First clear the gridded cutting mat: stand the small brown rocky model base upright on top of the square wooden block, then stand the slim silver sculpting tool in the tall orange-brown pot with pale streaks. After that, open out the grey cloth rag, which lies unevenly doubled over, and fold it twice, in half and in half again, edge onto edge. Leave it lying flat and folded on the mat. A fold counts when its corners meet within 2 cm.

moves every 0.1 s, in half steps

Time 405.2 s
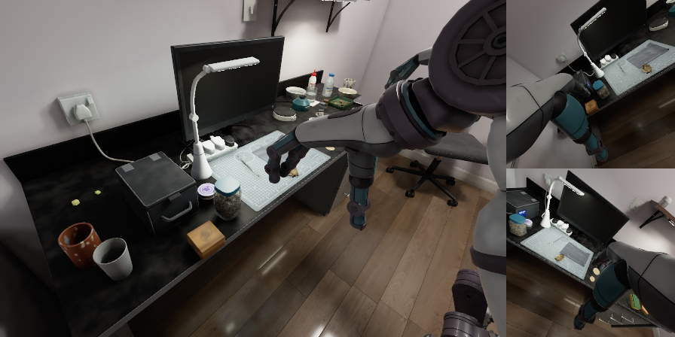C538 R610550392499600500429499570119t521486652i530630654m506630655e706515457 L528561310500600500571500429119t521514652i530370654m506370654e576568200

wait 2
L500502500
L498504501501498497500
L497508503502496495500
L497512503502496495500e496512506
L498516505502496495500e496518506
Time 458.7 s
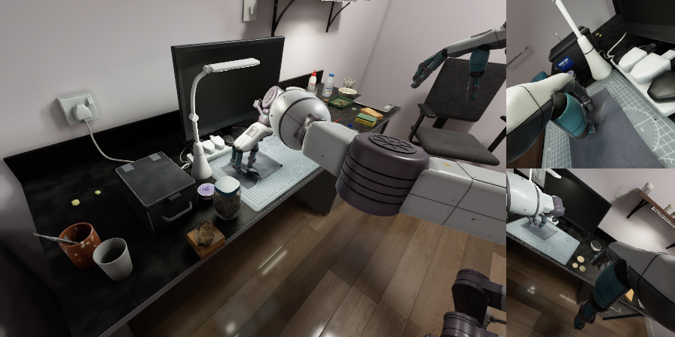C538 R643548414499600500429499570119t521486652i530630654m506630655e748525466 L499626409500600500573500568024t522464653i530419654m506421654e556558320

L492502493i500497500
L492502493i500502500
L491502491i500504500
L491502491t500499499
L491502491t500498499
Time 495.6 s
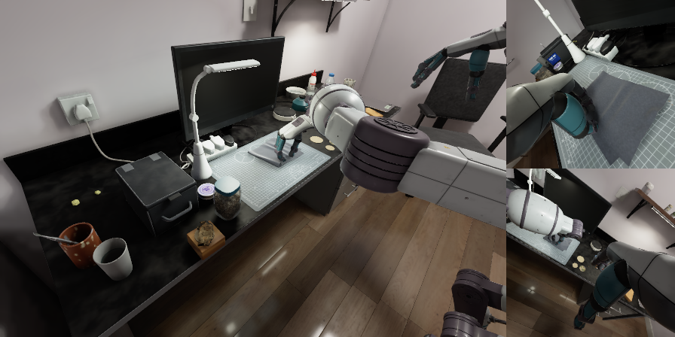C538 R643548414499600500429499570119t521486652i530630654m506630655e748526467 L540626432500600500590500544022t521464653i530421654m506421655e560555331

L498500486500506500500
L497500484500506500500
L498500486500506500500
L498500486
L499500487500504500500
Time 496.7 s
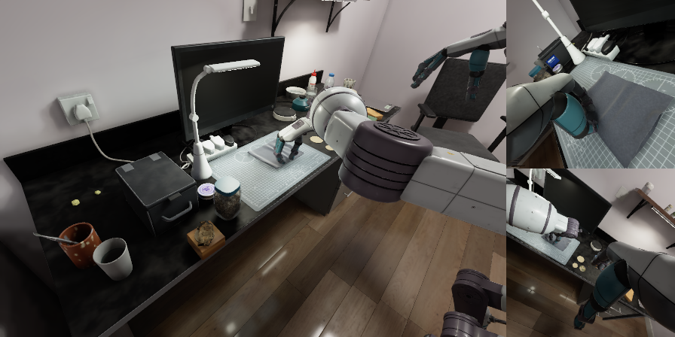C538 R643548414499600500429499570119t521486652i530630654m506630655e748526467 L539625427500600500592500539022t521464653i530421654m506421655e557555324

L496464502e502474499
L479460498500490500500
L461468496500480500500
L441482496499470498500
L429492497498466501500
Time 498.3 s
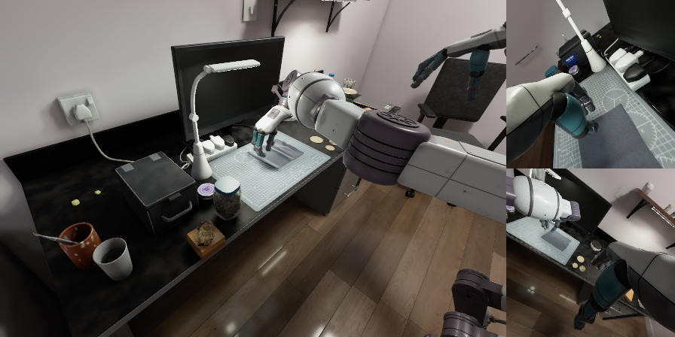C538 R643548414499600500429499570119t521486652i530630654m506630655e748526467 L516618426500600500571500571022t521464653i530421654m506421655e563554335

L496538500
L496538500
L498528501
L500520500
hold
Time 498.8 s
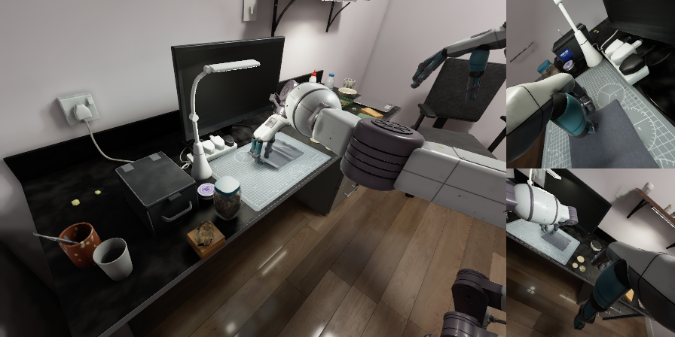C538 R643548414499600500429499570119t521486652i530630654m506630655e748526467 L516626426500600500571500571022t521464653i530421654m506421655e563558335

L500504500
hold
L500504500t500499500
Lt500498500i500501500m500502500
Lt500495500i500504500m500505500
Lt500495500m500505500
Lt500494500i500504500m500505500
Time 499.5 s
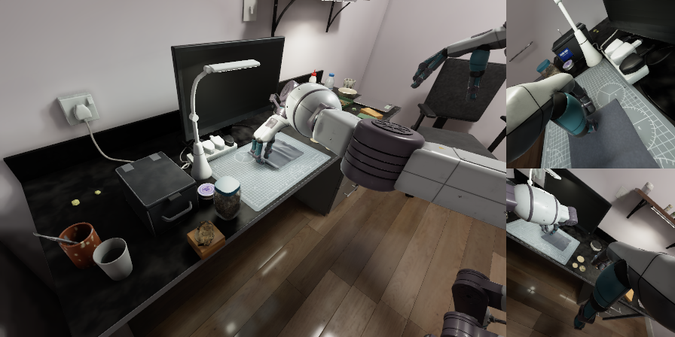C538 R643548414499600500429499570119t521486652i530630654m506630655e748526467 L516626426500600501571499571016t521461654i530424654m506425655e562558335

Lt500494500i500504500m500505500
Lt500494499i500504500m500505500
Lt500493499i500504500m500505500
Lt500493499i500505500m500505500
Li500505500m500505500
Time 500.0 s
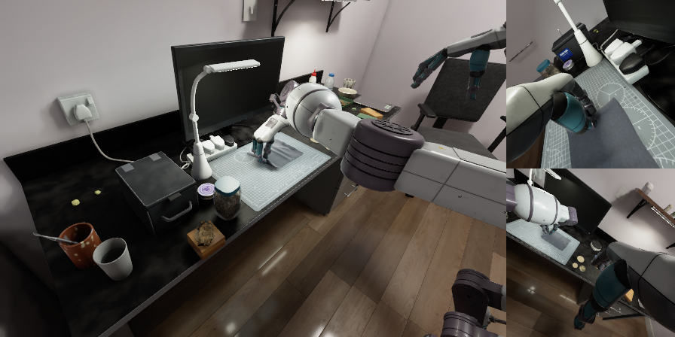C538 R643548414499600500429499570119t521486652i530630654m506630655e748526467 L516626426500600501571499571004t521455653i530430655m506432655e562558335

Lt500495500i500505500m500506500
Lt500495500i500505500m500506500
Lt500494500i500506500
Lt500497499m500501499
Lt501486496i500509497m500504498
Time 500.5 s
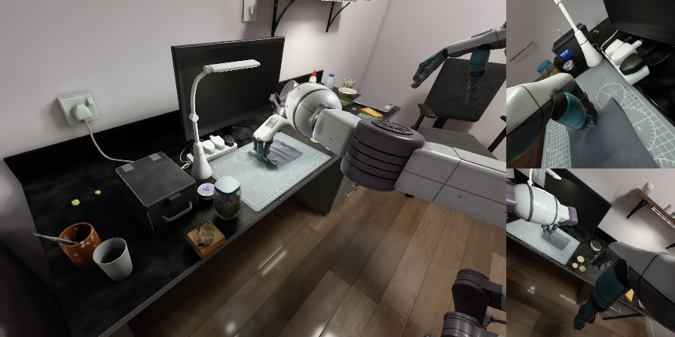C538 R643548414499600500429499570119t521486652i530630654m506630655e748526467 L516626426500600501571500571000t521454655i530434656m506438655e562558335

L500506500500498500500t502477492i499515494m500507496
Lt503471489i499518492m501509495
hold
Lm501508496
hold
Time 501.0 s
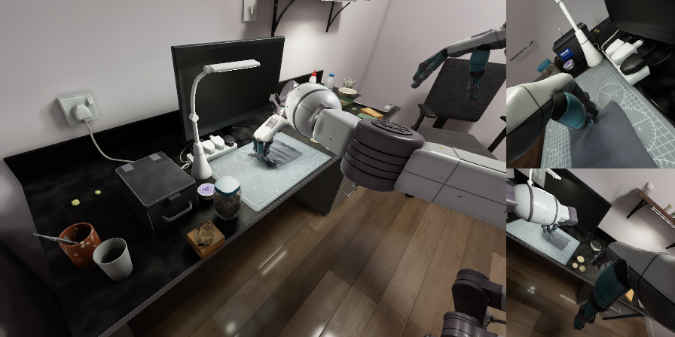C538 R643548414499600500429499570119t521486652i530630654m506630655e748526467 L516626426500600501570499571000t523451654i533436655m506440654e562558335

Li496517493
hold
hold
L505488506
L513474514
L517460519
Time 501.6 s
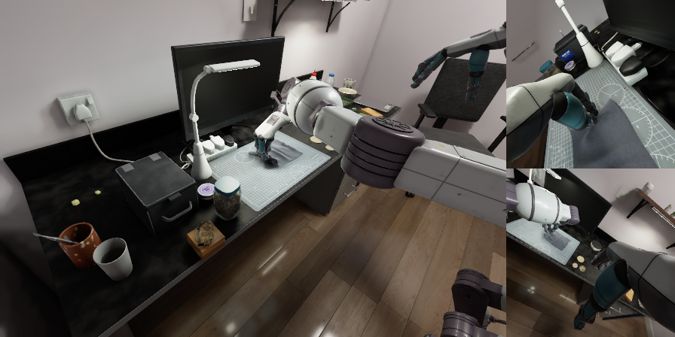C538 R643548414500600500429499570119t521486652i530630654m506630655e748526467 L517623428500600501570499571000t522451654i533436655m505441654e563557336

L519458518
L511470510
hold
hold
hold
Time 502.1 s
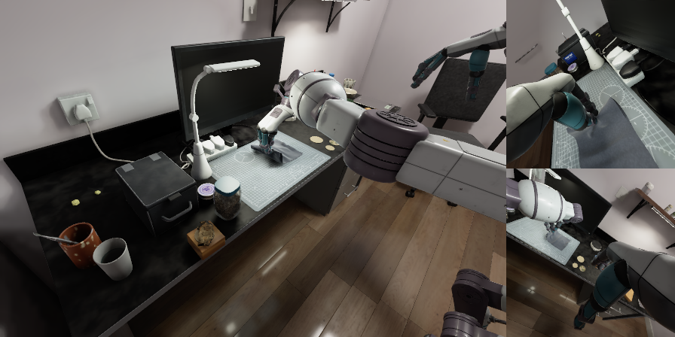C538 R643548414499600500429499570119t521486652i530630654m506630655e748526467 L519618429500600501570500571000t522451654i533436655m505441654e564555338

R500500500
hold
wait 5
L511488510
L521478521
L536482536498502501500e522486534
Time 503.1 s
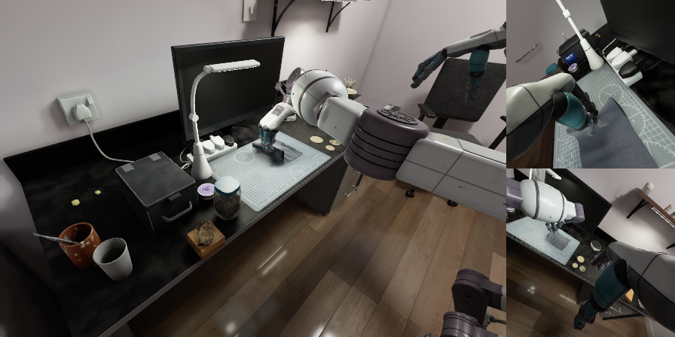C538 R643548414500600500429499570119t521486652i530630654m506630655e748526467 L521616431500600501570499571000t522451654i533436655m505441654e565554340

L547498545
L554514550
L551528549
L547532547
L543528542e532514541
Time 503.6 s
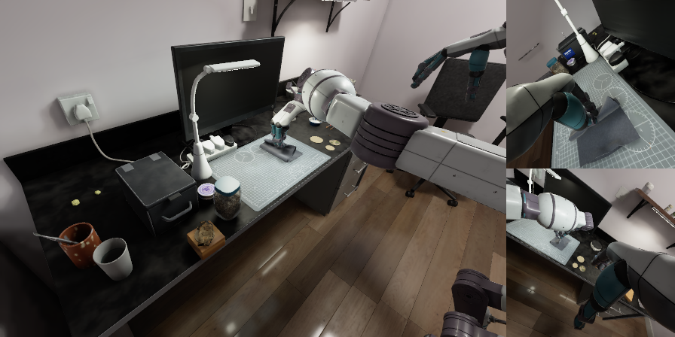C538 R643548414500600500429499570119t521486652i530630654m506630655e748526467 L532618442500600500571500571000t522451654i533436655m505441654e573556351

L535522533e526508532
L524516524
L512510512
L504502505
hold
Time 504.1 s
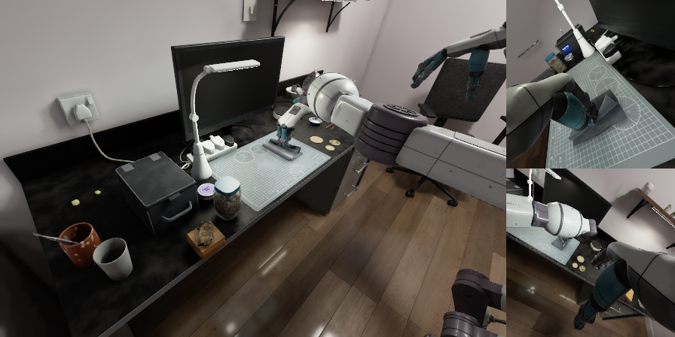C538 R643548414500600500429499570119t521486652i530630654m506630655e748526467 L539623449500600500571500571000t522451654i533436655m505441654e578558357

hold
L500500500
hold
hold
L502504504t501482493i497509495m501500498
L505506506t500499497i498496498m500489500
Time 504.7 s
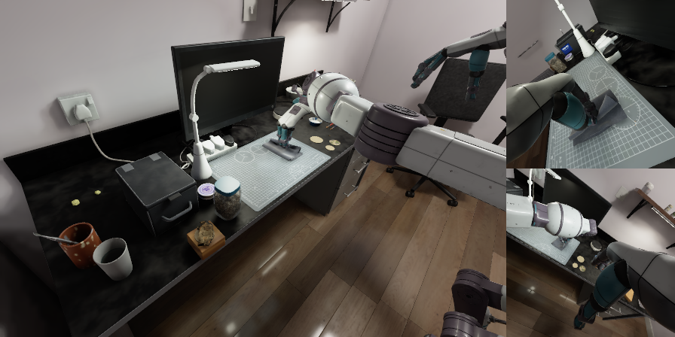C538 R643548414499600500429499570119t521486652i530630654m506630655e748526467 L539623449500600500571500571000t522451654i532435655m505440654e578558357

L507504510500502500500t499511499i499487499m501486500
L507500515500504500500t500514500i498486500m500484501
L506500517500508500500t500513501m500488501
L505500520500510500500t500505500i499496500m500494500
L505500520500512500500t500501500m500498500
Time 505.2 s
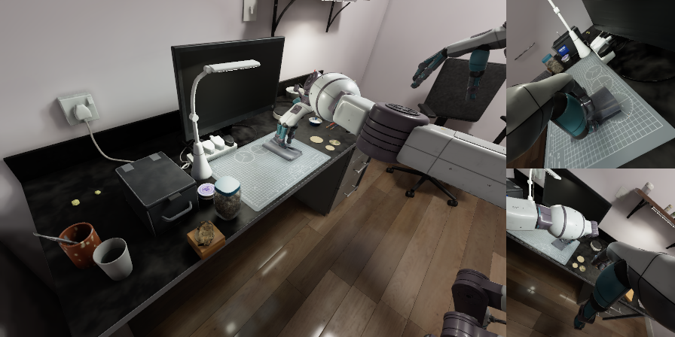C538 R643548414499600500429499570119t521486652i530630654m506630655e748526467 L541624453500600500574500567023t521464653i529420655m506421654e580559360

L505500522501512502500i500501500
L506500524503512501500
L506496528502512499500
L507482530500510500500
L508466527500508500500
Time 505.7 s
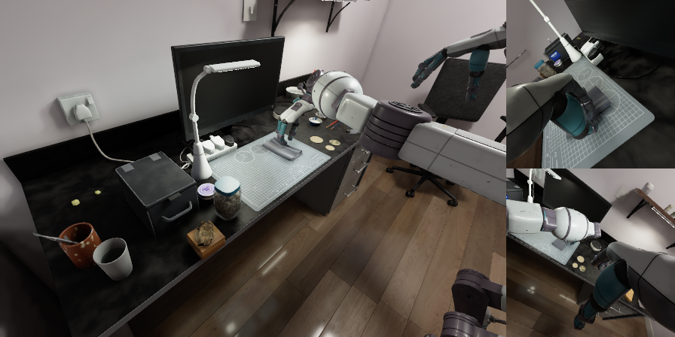C538 R643548414500600500429499570119t521486652i530630654m506630655e748526467 L543622460500600500581500559023t521464653i529421655m506420654e584558364

L498446501
L483438466501498502500e467456462
L469452437501494502500
R499500498 L466472425500492500500
L470488434499492498500
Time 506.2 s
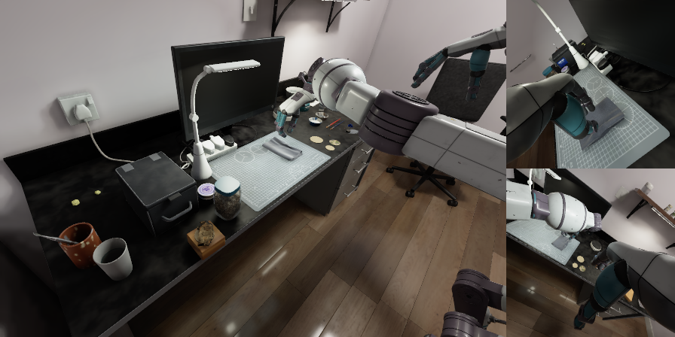C538 R643548414499600500429499570119t521486652i530630654m506630655e748526467 L538610451499600500580501560023t521464653i529421655m506420654e576551354

L477492453499494498500
L489496476
hold
hold
hold
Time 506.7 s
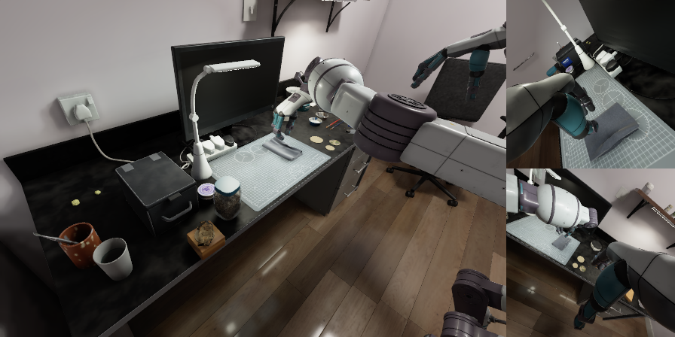C538 R643548414499600500429499570119t521486652i530630654m506630655e748526467 L535609444500600500578500562023t521464653i529421655m506420654e571550348

L500502500
hold
L502496490500502500500t500504500i500496500m500496500e493486490
L505488476500504500500t500508500i500492500m500492500e484466470
L508476455500508500500t500510500i500490500m500490500e473442446
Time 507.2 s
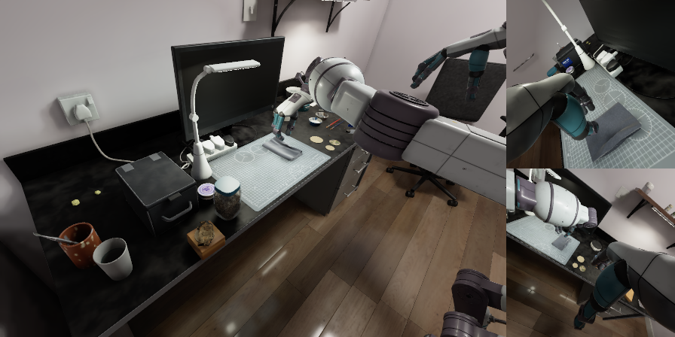C538 R643548414499600500429499570119t521486652i530630654m506630655e748526467 L536608442499600500579501561030t521467653i530417655m506417654e570547346

L512468435501512497500t500511500i500489500m500489500e464432426
L518462419501514497500t500511500i500489500m500489500e462424407
Re500500500 L519460410499516498500t500511500i500489500m500489500e465428399
L519456406499518498500t500511500i500489500m500489500e467442398
L519456406498518496500t500512500i500489500m500489500e470456395
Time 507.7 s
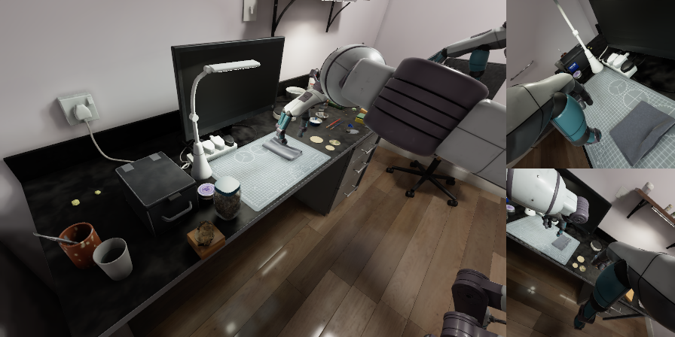C538 R643548414499600500429499570119t521486652i530630654m506630655e748526467 L540599422499600501587501550064t521484653i530399655m506399654e561529322

L519456406498516496500t500512500i500489500m500489500
L520458408499516498500t500511500i500489500m500490500
L520458408499518498500t500511500i500489500m500490500
L522456407497518497500t500511500i500490500m500489500e487478394
L519458410497516497500t500511500i500492500m500489500e492482400
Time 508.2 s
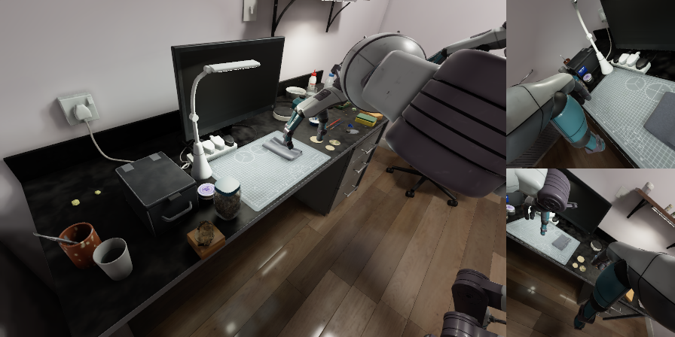C538 R643548414499600500429499570119t521486652i530630654m506630655e748526467 L545589400499600501593500537097t521500653i530383655m506384654e555523294

L518462417499514498500t500510499i500494500m500489500e492500409
L513470433499512498500t501508499i500493499m500492500
L508478450497510499500i500494499
L507486471497506499500
hold
